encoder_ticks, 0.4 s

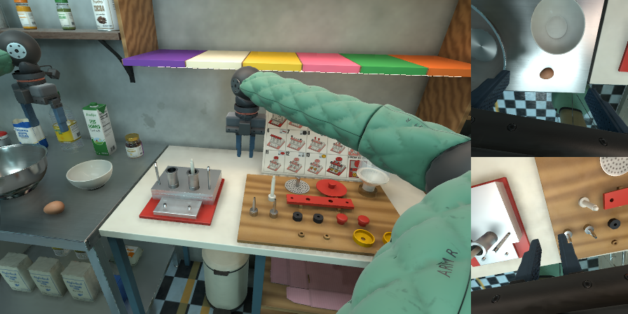R joints 96 34 -89 91 95 -94 47, 844 -104 193, 0 0 -100, 19 -98 0, 26. L joints 94 71 -76 111 -82 106 -139, 674 458 270, 0 0 -100, 0 -100 0, 110. Torso joints 628. Base. Camera 202 -290 551, 83 28 -49, 32 -95 1
3145,2430,1032,3089,3130,984,2585,26,3122,2857,1182,3312,1110,3254,469,110,628,0,0,2048

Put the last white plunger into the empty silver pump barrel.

3120,2484,1024,3066,3106,998,2507,28,3122,2857,1182,3310,1111,3255,467,110,626,0,0,2048
